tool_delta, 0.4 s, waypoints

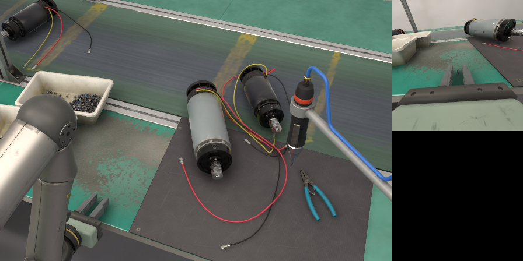R -258 959 738, 38 17 91, 92 0 -38, 22. Base. Camera 975, -1 70 71, 100 2 0

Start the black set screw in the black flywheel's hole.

R498500501 B500500500
